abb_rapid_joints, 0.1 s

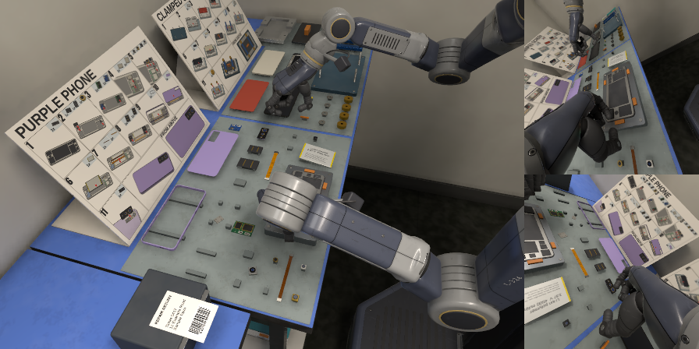R joints 57 44 -66 91 53 -71 -18, 531 -227 68, 0 0 -100, 84 55 0, 26, tips 16 18 106, 17 75 107, 6 44 75, -10 40 66, -21 39 60. L joints -10 19 13 95 32 -100 -64, 450 97 40, 0 0 -100, -33 94 0, 8, tips 17 -30 106, 18 -64 108, 6 -43 75, -10 -40 66, -22 -39 59. Torso joints 580. Base. Camera 346 537 636, 23 -67 -71, -95 -30 -3
T_ROB_R: MoveAbsJ [57.4,43.9,-66.4,90.6,52.6,-71.3,-17.7], vmax, fine, tool0;
T_ROB_R: g_MoveTo 26.3;
T_ROB_R: Set_thumb [16.5,18.2,106.5];
T_ROB_R: Set_index [16.6,75.4,107.5];
T_ROB_R: Set_middle [6.2,43.6,74.7];
T_ROB_R: Set_ring [-9.9,40.1,66.4];
T_ROB_R: Set_little [-20.9,39.1,59.7];
T_ROB_L: MoveAbsJ [-10.0,19.0,12.5,95.2,31.8,-99.7,-63.8], vmax, fine, tool0;
T_ROB_L: g_MoveTo 8.2;
T_ROB_L: Set_thumb [17.3,-30.3,106.1];
T_ROB_L: Set_index [17.9,-63.6,108.0];
T_ROB_L: Set_middle [5.7,-43.3,74.5];
T_ROB_L: Set_ring [-10.1,-40.0,66.1];
T_ROB_L: Set_little [-21.7,-39.4,59.4];
Set_torso [580.3];
Set_base [0.0,0.0,0.0];

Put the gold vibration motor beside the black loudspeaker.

T_ROB_R: g_MoveTo 26.0;
T_ROB_R: Set_thumb [16.2,18.3,106.8];
T_ROB_R: Set_index [16.6,75.5,107.4];
T_ROB_R: Set_middle [6.1,43.6,74.9];
T_ROB_R: Set_ring [-10.6,40.0,66.2];
T_ROB_R: Set_little [-21.0,39.1,59.2];
T_ROB_L: MoveAbsJ [-6.5,21.8,12.5,91.0,33.1,-104.2,-72.2], vmax, fine, tool0;
T_ROB_L: g_MoveTo 9.9;
T_ROB_L: Set_thumb [17.2,-29.5,106.1];
T_ROB_L: Set_index [17.4,-64.4,107.6];
T_ROB_L: Set_middle [5.7,-43.3,74.6];
T_ROB_L: Set_ring [-10.1,-39.9,66.1];
T_ROB_L: Set_little [-21.5,-39.4,59.2];
Set_base [0.1,0.1,0.0];
